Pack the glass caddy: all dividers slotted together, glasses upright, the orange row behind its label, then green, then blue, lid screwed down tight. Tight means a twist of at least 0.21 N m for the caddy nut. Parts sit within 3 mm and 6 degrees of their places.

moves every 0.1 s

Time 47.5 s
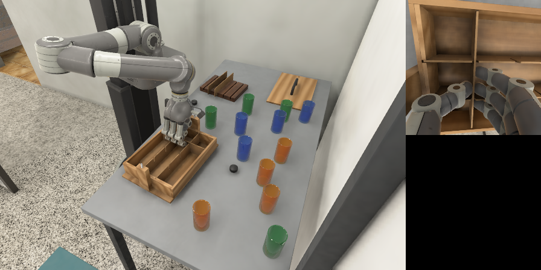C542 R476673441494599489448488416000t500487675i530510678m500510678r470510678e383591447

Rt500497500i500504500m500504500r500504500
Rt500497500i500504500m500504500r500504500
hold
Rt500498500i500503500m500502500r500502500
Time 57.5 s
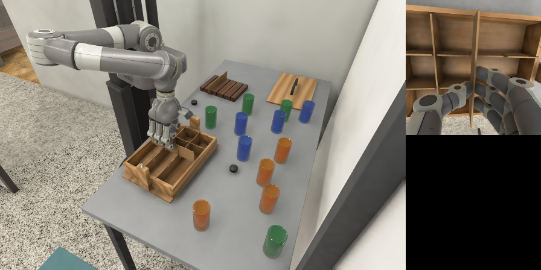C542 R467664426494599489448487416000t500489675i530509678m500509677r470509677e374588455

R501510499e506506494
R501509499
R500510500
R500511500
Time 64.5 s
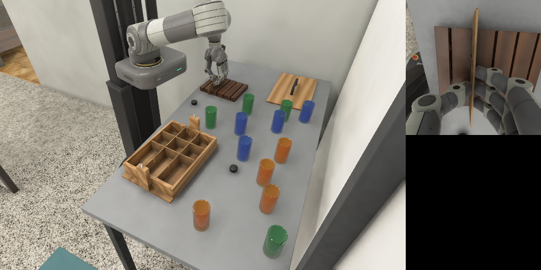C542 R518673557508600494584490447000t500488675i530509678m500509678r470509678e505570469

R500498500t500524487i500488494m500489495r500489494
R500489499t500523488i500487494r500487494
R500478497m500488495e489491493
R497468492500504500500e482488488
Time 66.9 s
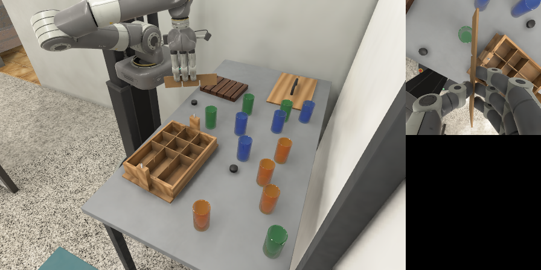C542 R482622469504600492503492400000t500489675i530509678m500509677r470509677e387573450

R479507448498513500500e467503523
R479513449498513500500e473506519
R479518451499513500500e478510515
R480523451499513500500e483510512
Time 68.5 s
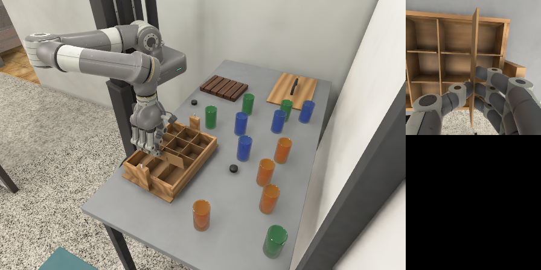C542 R457658412500599489448491415000t500489675i530509678m500509677r470509677e367593460

hold
R500500500
hold
R501502501499501501500
R502505503497502501500
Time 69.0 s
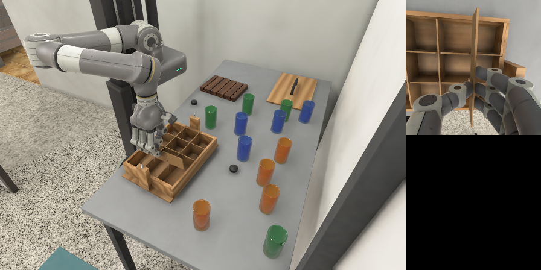C542 R457658412499599488448490415000t500489675i530509678m500509677r470509677e367593460

R503507504496501501500
R502508502
R501506501
R498504501
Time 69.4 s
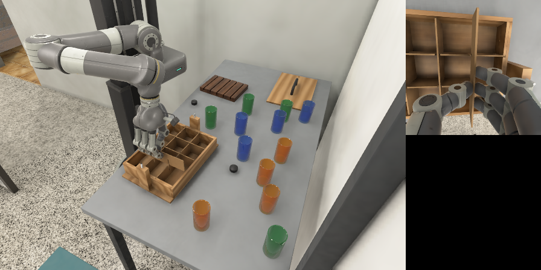C542 R458661413498599485447486416000t500489675i530509678m500509677r470509677e367594459

R498503501501500501500
R500503500501500503500
R502505499502500503500
R503509499502500503500
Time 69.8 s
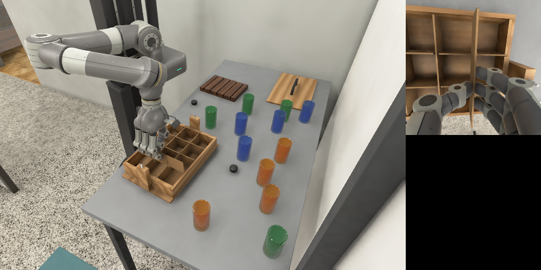C542 R458663413495599487448486416000t500489675i530509678m500509677r470509677e369593458

R502511500
R502510500500500501500
R501509501e502509497
R500511500e501510498
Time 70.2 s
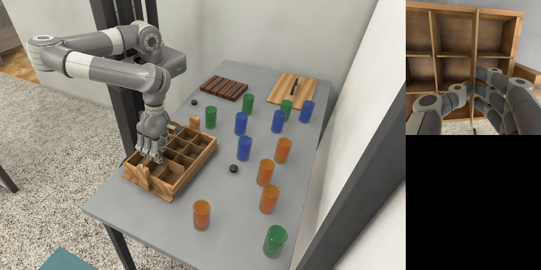C542 R458668413493599488448486416000t500489675i530509678m500509677r470509677e371595456

R500512499
R501512500
R501510500
R501508499
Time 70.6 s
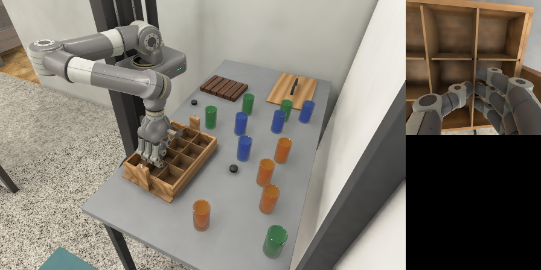C542 R458672413493599488448486416000t500489675i530509678m500509677r470509678e371598455

R500506499
R500503499500500500500
hold
hold
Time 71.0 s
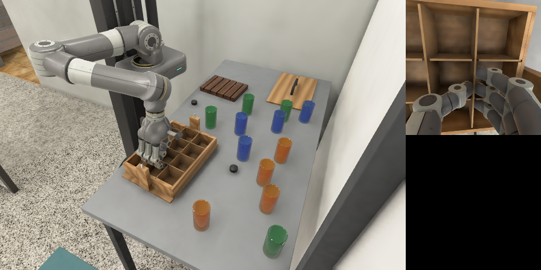C542 R458674412493599488448486416000t500489675i530509678m500509677r470509677e371598455

hold
Rt500511495i500493497m500494497r500494497
R500502499t500499500i500499500m500499500r500499500
Rt500498500i500501500m500501500r500501500
Rt500498500i500503500m500503500r500503500
Rt500497500i500504500m500504500r500504500
R500500500t500496500i500506500m500505500r500505500
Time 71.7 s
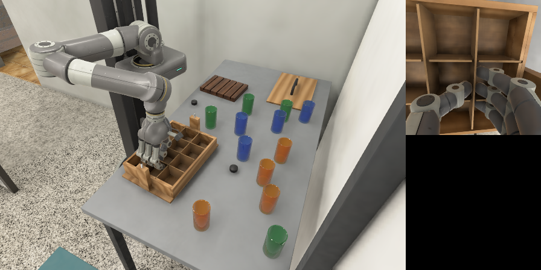C542 R458674412493599488448486416004t500485675i530512678m500513678r470513678e371598455

Rt500495500
R500497500t500497500m500503500
R500484500
R500469500e501483502
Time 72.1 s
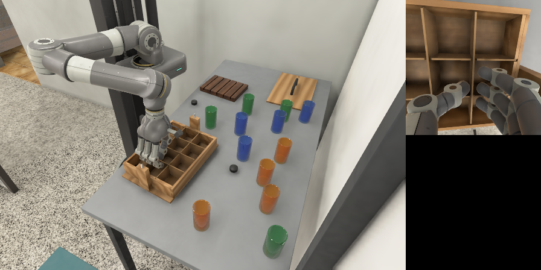C542 R458669412493599488448486416011t500482675i530516678m500516678r470516678e371596456

R501457501e501479503
R501453500e502474504
R500462500e502478504
R499475500
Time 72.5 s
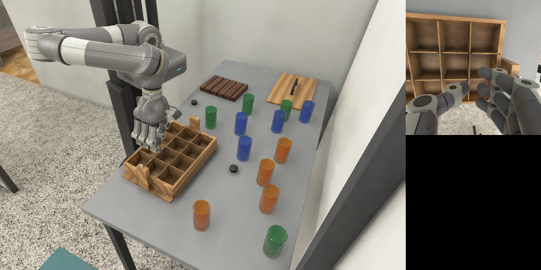C542 R458652412493599488448486416011t500482675i530516678m500516678r470516678e371586457

R500488501
R500496500
hold
R500500500
Rt500499501i500501500m500501501r500502501
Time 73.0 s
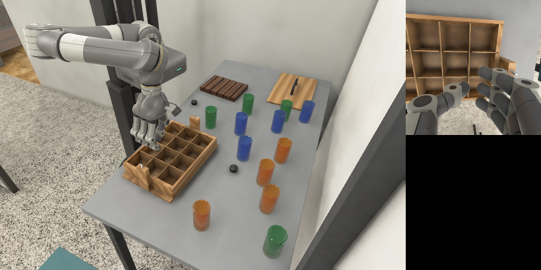C542 R458649412493599488448486416011t500482675i530516678m500516678r470516678e371584458

Rt500489505i500516504m500511504r500516504
Rt500467508i500553505m500534507r500549506
Rt500446505i500580494m500557503r500580494
Rt500441497i500584477m500559496r500578483
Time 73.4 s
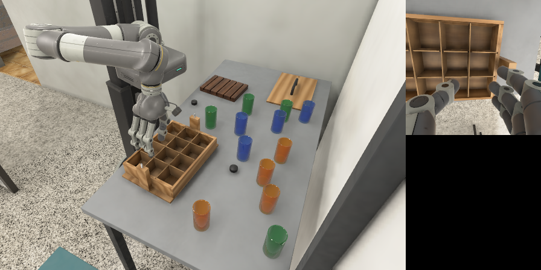C542 R458650412493599488448486416072t500454683i530565684m500549685r470563684e371584458

Rt500457494i500550480m500541493r500551481
Rt500476494i500522487r500524487
Rt500486495i500512491r500516489
Rt500491496i500509493m500503499r500512490
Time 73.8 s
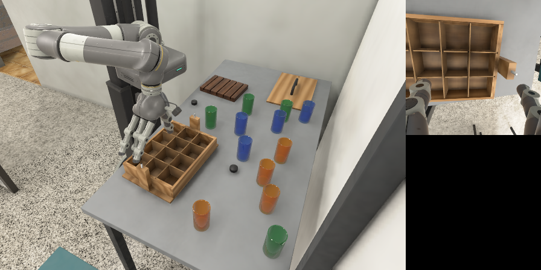C542 R458649412493599488448486416152t500412678i530617663m500589679r470617664e371584458

R502499500t500500498i500508494m500497500r500508493
R512491501501498500500t500510499m500489500
R525483503501496501500t500511500m500489500
R539481506501495501500t500511499m500490499e532488478
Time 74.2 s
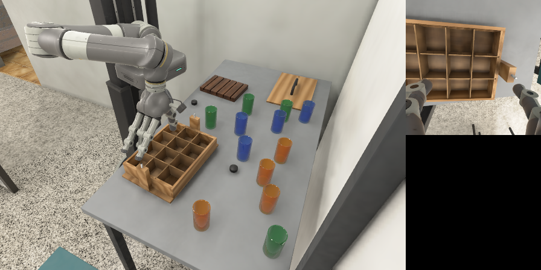C542 R464646413493599489450487414139t500418676i530625657m500580679r470621661e376581455

R549483508502494501500t500508499m500490499e539490474
R553490507502493501500t500507500m500489500e545491473
R554497506501493501500t500506500m500488500e547494475
R554501504501493501500t500506500m500488500e549498477
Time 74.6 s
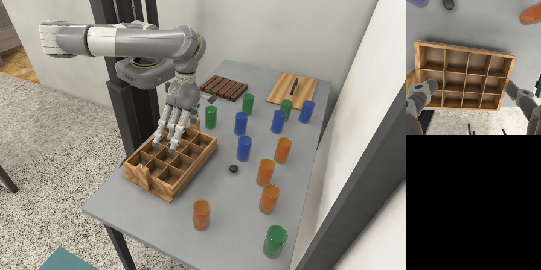C542 R486641416492599490459488409117t500426676i530625657m500567678r470621660e395577443

R554503504501493501500t500507500m500488500e550501479
R555503505501494500500t500508500m500488500e552502482
R556503507501494500500t500509500m500488500e553501486
R556504508501493501500t500509500m500488500e553500490
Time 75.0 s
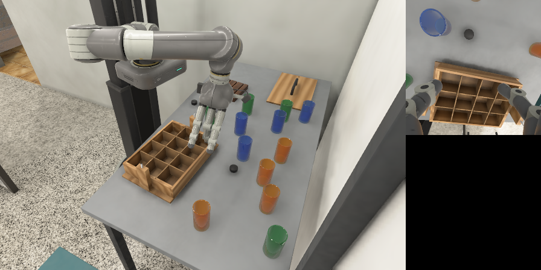C542 R511642418491599492469489406094t500435676i530625657m500552678r470621660e419577436

R555504508501493501500t500509500m500495500e553502493
R554503508500494500500t500509500m500495500e552503496
R554504507500494500500t500510500e553505499
R555504506501494500500t500510500
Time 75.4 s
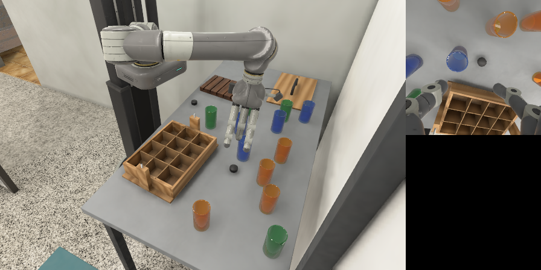C542 R535644422489599492478490403076t500445676i530625657m500544678r470621660e444578434

R557505505501493501500t500504500m500499500
R557508505500493501500t500505499i500498501m500490498r500503498
R556512506500493500500t500503500i500499500m500499500r500504496e556511514
R552517505500493500500t500502500i500501499m500499500e553518515
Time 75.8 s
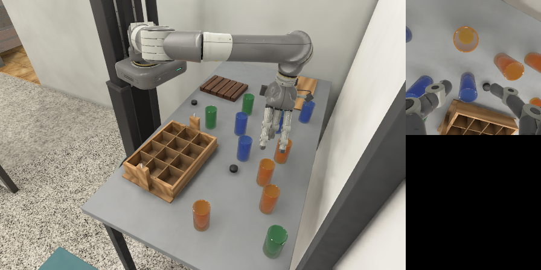C542 R560647425488599493489492401064t500451676i530623658m500539677r470622659e470580439

R547521504500494500500t500503500m500505501
R535520502500495500500r500501499
R521516500
R509508498499499499500
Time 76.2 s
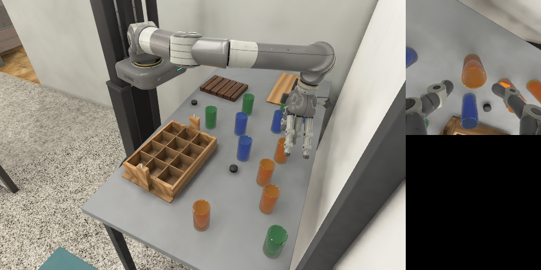C542 R576655426486599493496493400066t500453676i530625657m500543678r470624657e488586446

hold
hold
R499500500
R499502500
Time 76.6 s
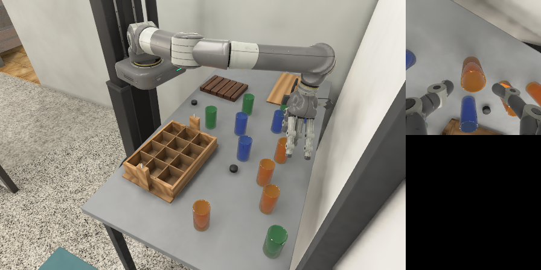C542 R577656426487599493496492400066t500454676i530625657m500543678r470624657e488587446

R499509499
R499516498
R499519498
R499516499t500504500m500496500
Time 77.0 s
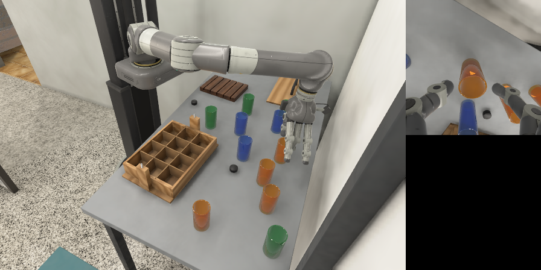C542 R576661425487599493496492400066t500454676i530625657m500543678r470624657e487590445

R499509499t500512500m500488500
R499503500t500512500m500488500
Rt500507500m500499500
R499500500t500506499i500497502m500491498r500498502
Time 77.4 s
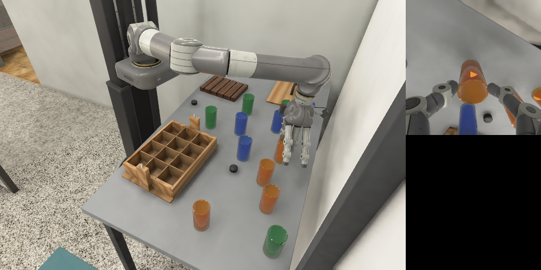C542 R576664425487599493496492400049t500463676i530625657m500535678r470624657e487591445

R499501500t500513496i500494505m500476492r500494505
Rt500522493i500493506m500463486r500493506
Rt500523492i500492506m500464486r500492506
Rt500525492i500492506m500463486r500492506
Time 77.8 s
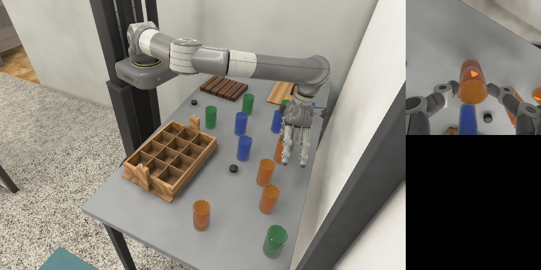C542 R576665425487599493496492400044t500464675i530617663m500532677r470618663e487591445

R499497500i500492506r500492506
R496485501i500492505r500492505e497493499
R492471502500502500500i500492505r500492505e491486498
R483460505500504500500i500492505r500492505e483476496
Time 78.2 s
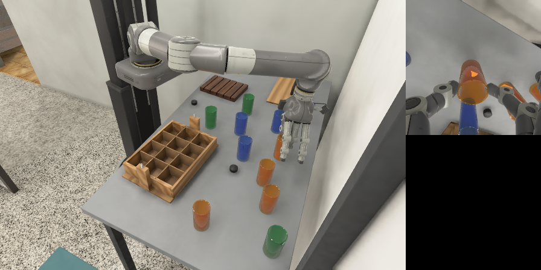C542 R574658426487599493495492400044t500464675i530607670m500532677r470608669e485588444

R475456506500505500500i500492505r500492505e476472494
R470458508501506500500i500492504r500492504e471474493
R466464509501506501500e468476494
R461470510500506501500i500496502r500495502e464479493
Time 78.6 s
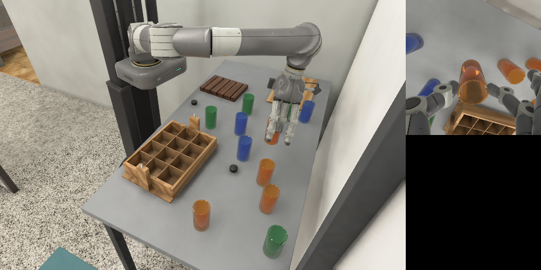C542 R561641429487599494487492401044t500465675i530598675m500532677r470598675e471577441

R457475512501507501500i500497501r500496502
R453482513501507501500
R451488515501506501500e454491493
R450491515501505501500e452495494
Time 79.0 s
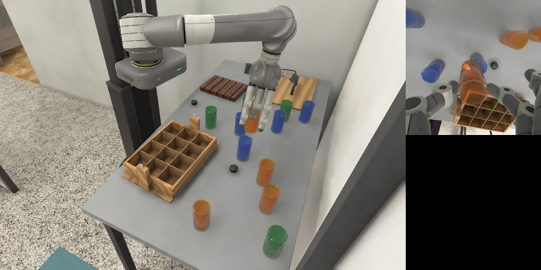C542 R541632435487599495477492403044t500465675i530595676m500532677r470594676e452570437

R448491514501506501500e452496497
R447492514501506501500e451496500
R448493514501506501500e451497503
R449494515501506501500e453499505
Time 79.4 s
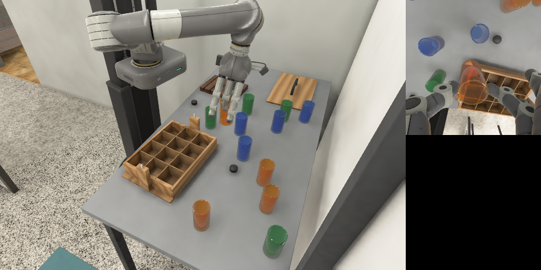C542 R518629441487599496469492405044t500465675i530595676m500532677r470594677e429569437

R450494515501505501500e454500507
R450493515501505501500e454499510
R449494515501506501500e453500513
R450500514501507501500e453505514
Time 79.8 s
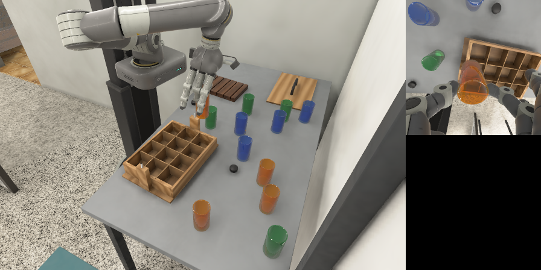C542 R496626447487599497461492408044t500465675i530595676m500532677r470594677e408570441

R450509514501507501500m500464487e454511515
R455520513501507501500e457518514
R460528512501507501500e462522513
R468533509501506501500e469525510
